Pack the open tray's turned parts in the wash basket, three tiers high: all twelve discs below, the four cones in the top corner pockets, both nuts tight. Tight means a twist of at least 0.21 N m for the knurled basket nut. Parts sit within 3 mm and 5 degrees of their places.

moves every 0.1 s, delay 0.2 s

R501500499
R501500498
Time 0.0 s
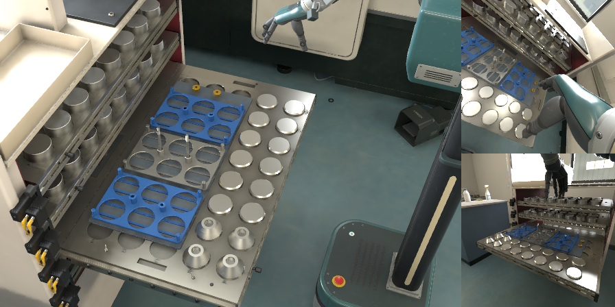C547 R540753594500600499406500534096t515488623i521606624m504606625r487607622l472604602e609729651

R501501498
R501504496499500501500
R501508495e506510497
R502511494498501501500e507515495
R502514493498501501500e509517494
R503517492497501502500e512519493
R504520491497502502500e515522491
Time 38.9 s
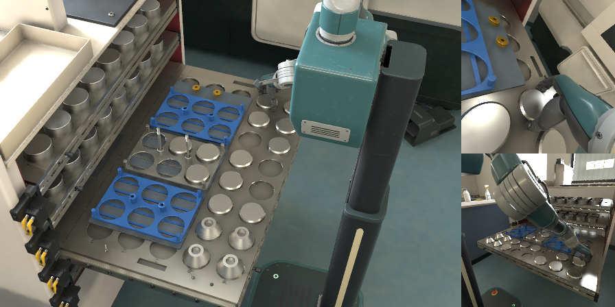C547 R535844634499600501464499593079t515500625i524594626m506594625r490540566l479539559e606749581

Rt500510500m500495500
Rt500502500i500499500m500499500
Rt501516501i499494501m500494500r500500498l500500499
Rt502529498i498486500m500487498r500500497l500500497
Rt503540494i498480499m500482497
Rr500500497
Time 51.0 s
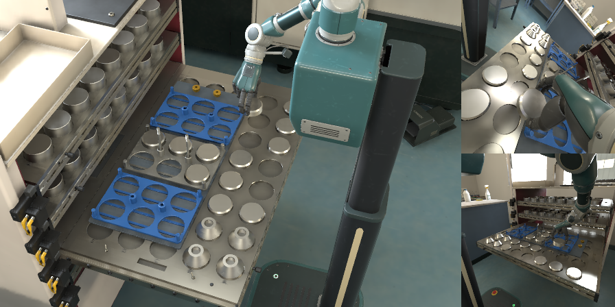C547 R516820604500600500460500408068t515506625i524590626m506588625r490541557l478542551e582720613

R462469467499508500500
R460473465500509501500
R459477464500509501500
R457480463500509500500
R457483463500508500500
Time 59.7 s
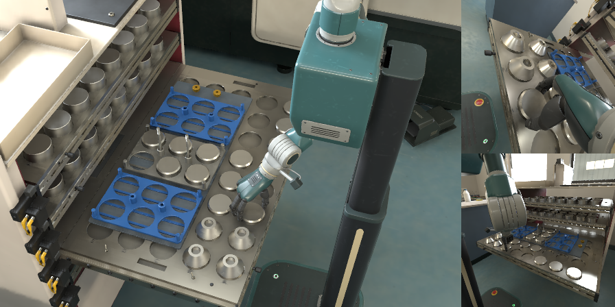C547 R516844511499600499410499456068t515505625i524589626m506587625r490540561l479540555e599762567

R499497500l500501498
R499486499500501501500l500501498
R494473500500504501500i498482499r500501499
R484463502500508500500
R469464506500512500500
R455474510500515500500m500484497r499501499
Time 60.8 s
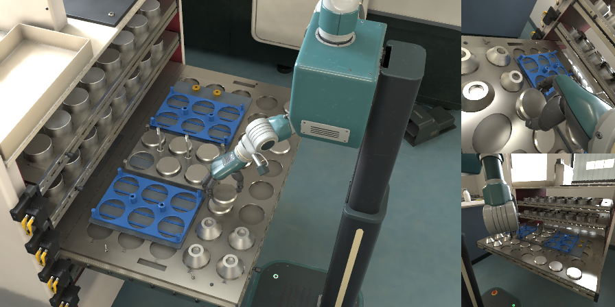C547 R493827518499600499401499485068t515506625i524589625m506588625r490542556l478542551e592769557

R451499521500521501500e461512483
R453500522500521500500e455507501
R453500525501520500500e450503514
R453500527501520501500e450499513
R454501529501520501500e449496513
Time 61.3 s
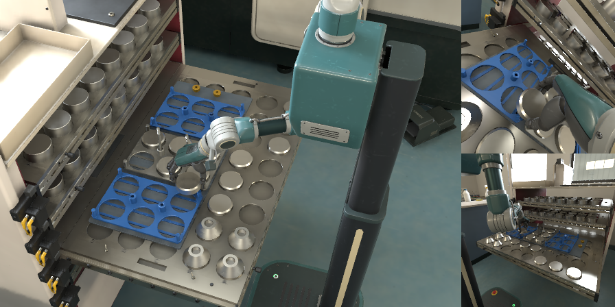C547 R467827529499600499402499521068t515506625i524589625m506588625r490542556l478541551e572776548

R455501531500520500500e449492515
R456502536500519500500e449488516
R460503538501518501500e454486513
R465505538501515501500e461487506
R474506532500511501500
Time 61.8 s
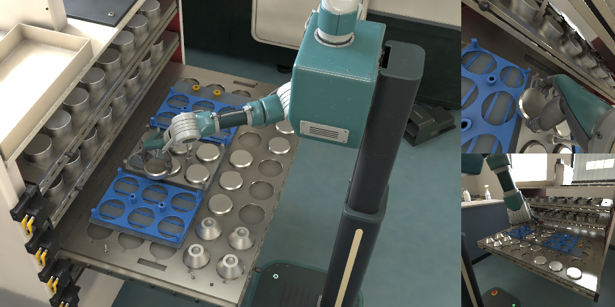C547 R443828545499600500416499554068t515506625i524589625m506588625r490542556l478541551e545773555

R484506524500508500500
R493505514
hold
R500499501500501501500
R501498499
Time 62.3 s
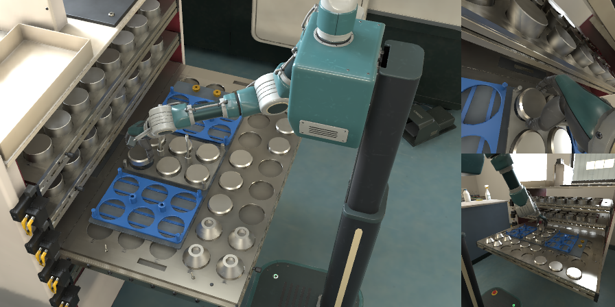C547 R431832560499600500427499569068t515506625i524589625m506588625r490542556l478541551e532769557

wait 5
R501498499
hold
hold
hold
R501504500t503535494i498481499r500501499
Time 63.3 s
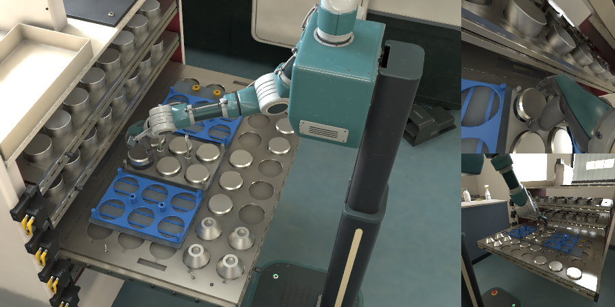C547 R431832560498600500428499569068t515506625i524589625m506588625r490542556l478541551e532769556

R501509500
R501511500
R501509499
R501507499
R500506498t501527497i498486500m500488498
R500503499t500509500i499495500m500496500
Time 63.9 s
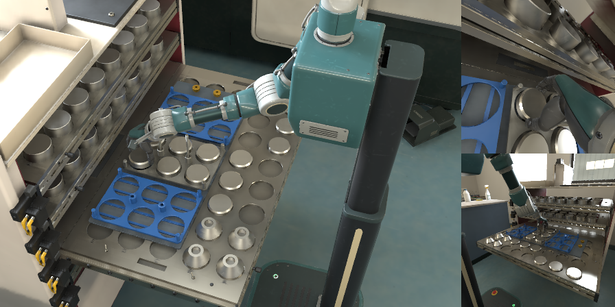C547 R431837561498600500428499569068t516506625i524589625m506587625r490543556l478542551e531769556

Rt500499500i500501500m500501500
Rt500499500i500501500m500501500
Rt500499500i500502500m500502500
Rt500499500i500502500m500502500
Rt500495500i500505500m500506500r500499501l500499501
Rt500493500i500506500m500507500r500499502l500499504
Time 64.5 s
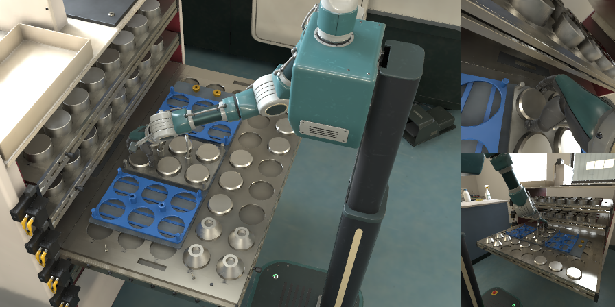C547 R431838561498600500428499569074t516502624i524592625m506590625r490543556l478542551e531769555

Rt499495500i500504500r500498506l500499503
Ri500501500r500499504l501499506
Ri500499500
Rt500501500r500500502l501499504
Rr500500502
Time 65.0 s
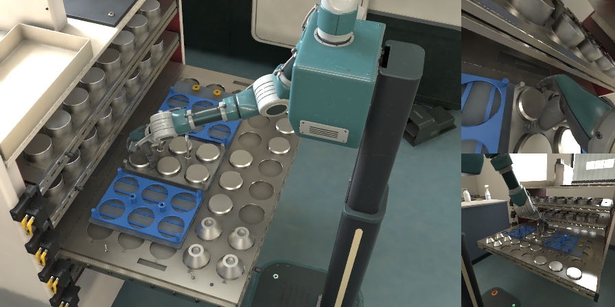C547 R431839561498600500428499569086t515496624i524597625m506597625r490541561l478540556e531769555

Rr500500502
R500498499r500500502
R501490499501499500500r500500502
R501479499501498500500t500503500i500497500m500497500r500500503
R504466501500496500500t500508500i500491500m500491500
R508458504500493500500t500512500i500488500m500488500e514498522
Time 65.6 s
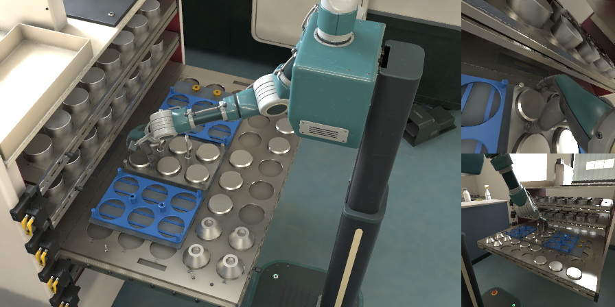C547 R431836561498600501427498569085t515497624i524596625m506597625r490541564l479539559e531769555

R520461513500491499500t500511500i500488500m500488500e525497532
R532471523500489499500t500511500i500488500m501488500
R539482532500487499500t500510500i500489500m500488500
R540491536500486500500t500509500i500495500m500495500
R538498540500487500500t500502500i500496500m500496500
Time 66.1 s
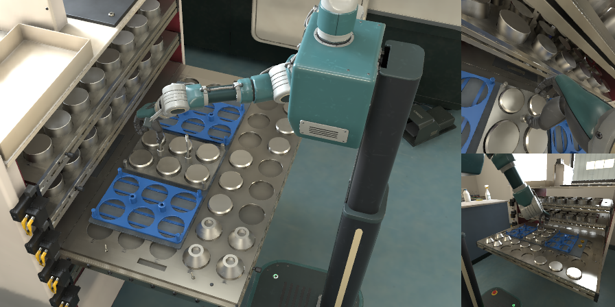C547 R440819568498600501418498557052t515513625i524579625m506580625r490541566l479539559e542768568

R535503542500487499500t500503500
R530506545500488499500m500498500e530472539
R526508547499490500500t500512498i499494499m500494499r500500498l500500499
R521512549499493500500t500502500i500499500m500499500r500499500l500500501
R515515549500496500500t500499500i500501500m500501500
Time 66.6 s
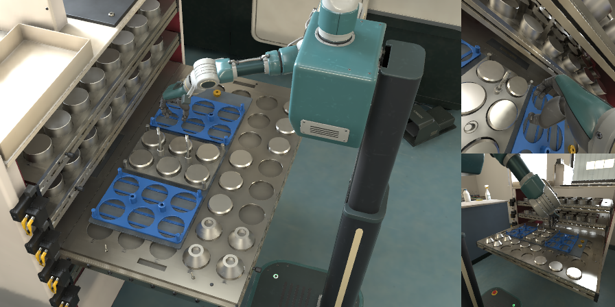C547 R458820590499600501407499537039t515520625i524573625m506573625r490541566l479539559e562759588

R507519545r500500501
R502521539
R499520526
R498516514
R499509504
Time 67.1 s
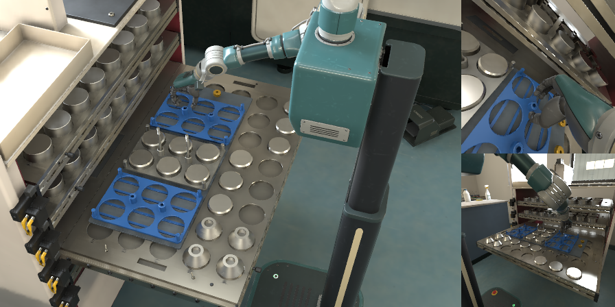C547 R463829614499600500405499532038t515521624i523573625m506573625r490540566l478539560e564750597

hold
hold
hold
hold
R500506499
R500512498
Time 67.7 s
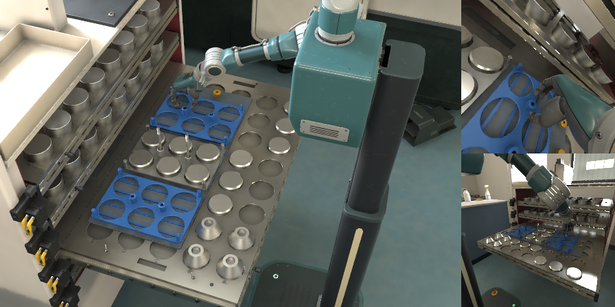C547 R463833616499600500405499532038t515521624i523573625m506573625r490540566l478539560e562751596

R500515498500499500500
R500513498t500503500i500498500m500498500
R500509499t500504500i500499500m500499500l500500499
R500506499t501513498i500495499m500495499r500500498l501500498
Rt500501500i501500500m500499500r500500499l501500500
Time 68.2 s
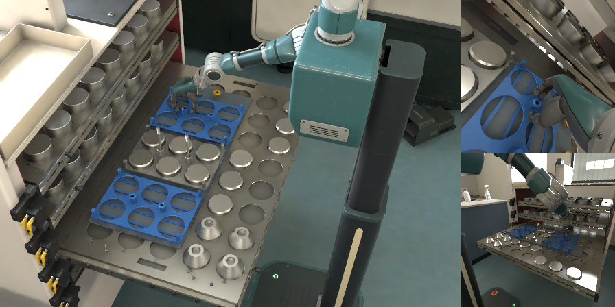C547 R462838616499600500405499531037t515521624i523573625m506573625r490540566l478539560e559753595

Rt500509498i500495499m500495499r500500499l500500499
Rt501515496i499491499m500492498r500500497l500500498
Rt501516495i499491498l501500497
Rt502521492i499490497m500490496r500500497
R501500498m500493497r500500497l501501498
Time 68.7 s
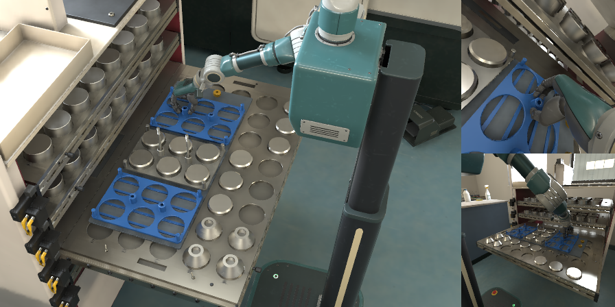C547 R462840616499600500405499531020t516532623i523566624m506567624r490540564l479539558e558753594

Rt502520493i498489497m499491497l500500498
Rm499491497r500500497l500500498
Rt502520492i498488497m499490497r500501497l500500498
Rt502521492i499487497m500490497l500501498
hold
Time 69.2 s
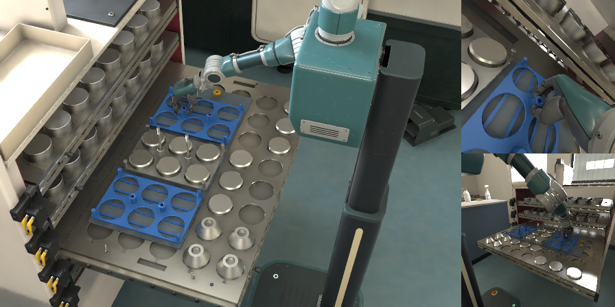C547 R462840616499600500405499531014t516535622i523564624m506564623r490540560l479539555e558754594

R501499499r500501498l500501498
R501497499
R501492499
R500486499m500490496r499501499l500501499
R500479498
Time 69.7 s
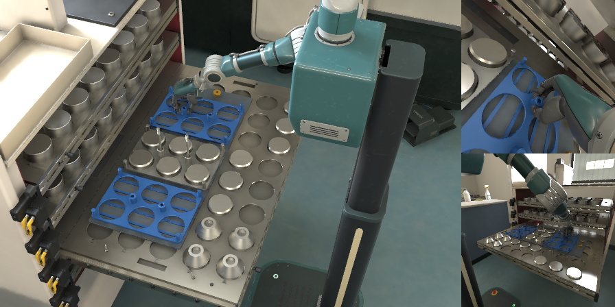C547 R462840616499600500405499531014t516535623i524564625m506563624r490541557l478541551e558753594

R500473497500500500500
R499468495
R498464491499500499500t503525490i498487496m500488496r500501500
R496462486499500498500
R494461482
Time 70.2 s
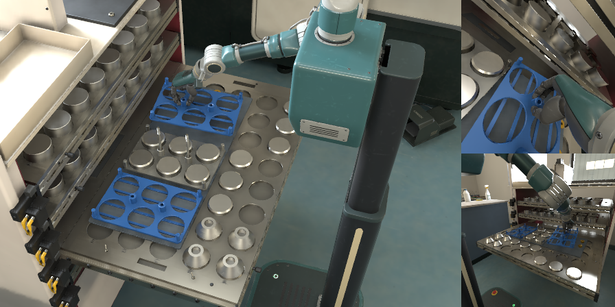C547 R462827615499600500405499531014t515534623i524562625m506563624r490542556l478542551e563750597

R493464477500500498500
R492466474499500498500
R490468471499500498500e491496503
R489471469499500498500
R489476466500500498500
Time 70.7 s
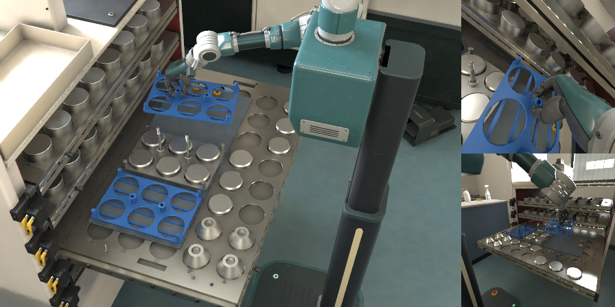C547 R458809604501600499405502532013t515534623i525562625m506563625r490543556l478542551e564747600

R489480463499500498500
R488484462499500498500
R487488461499500498500t505526489i497488496m499488495
R487493461500500498500
R488497462500499498500
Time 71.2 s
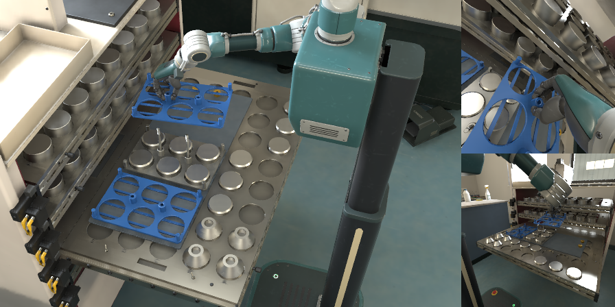C547 R452799587504600498405505532013t515534623i525562625m506563625r490543556l478542551e556749598

R489501467
R491505473499500499500
R494507480
R497508486500500499500
R499506492
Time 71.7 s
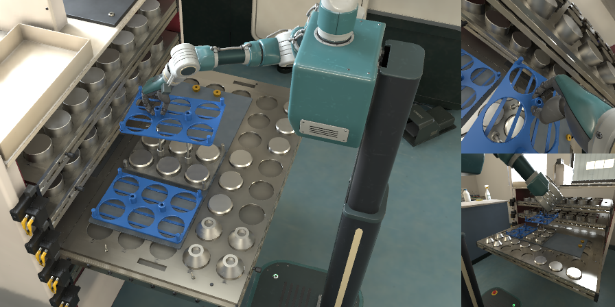C547 R446799570506600497405507531013t516534623i524562625m506563625r490543556l478542551e547755590

R500502496
hold
hold
hold
hold
hold
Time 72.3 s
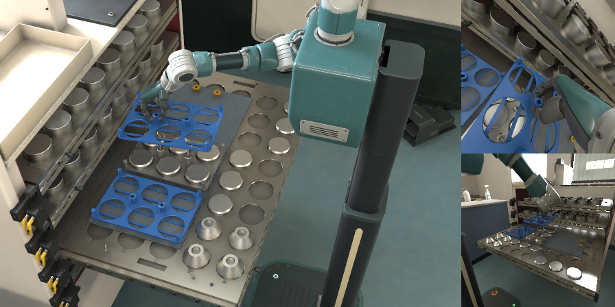C547 R445801567507600497405507531013t516534623i524562625m506563625r490543556l478542551e545757588

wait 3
R501503499500505500500
R501506498500509500500
R501507497500508500500
R501505498500505500500
R501504500
R501504499
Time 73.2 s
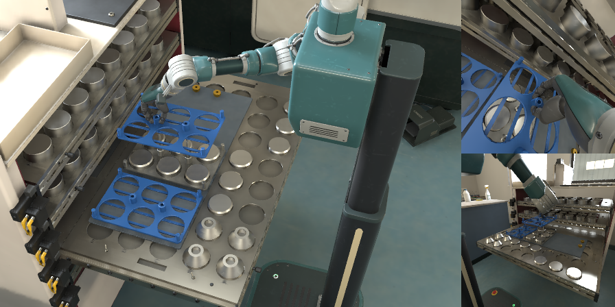C547 R445804567506600496409507540013t516534623i524562625m506563625r490543556l478542551e545759585

R501504499
R501505498
R500505499
R500505499
R501503499
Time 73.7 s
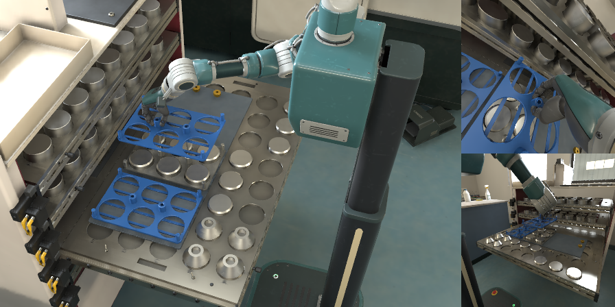C547 R446807567506600496409507541013t516534623i524562625m506563625r490543556l478542551e545759584

hold
hold
hold
hold
R500509499
R500519500e500502498
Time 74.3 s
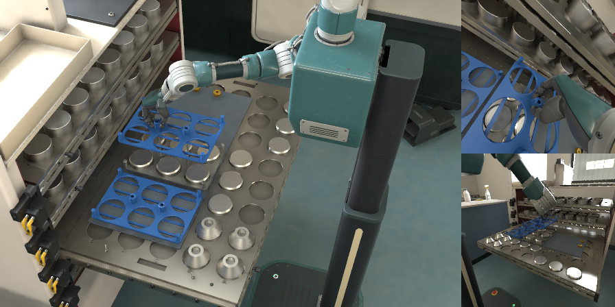C547 R446808567506600496409507541013t516534623i524562625m506563625r490543556l478542551e545760584

R501525499e500503496
R501523500e500504495
R501523499e500505494
R501523499e499505493
R501524499e498504493
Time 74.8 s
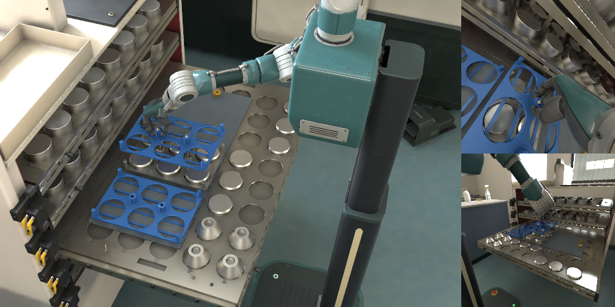C547 R446819567506600496409507541013t516534623i524562625m506563625r490543556l478542551e546761582

R501522499e498503493
R500516499e498503495
R500509499t503520492i498490496m500491496e498502497
R501503499t501507498i499497499m500497499e499500499
R501500499t500499500i500501500m500501500e499499500
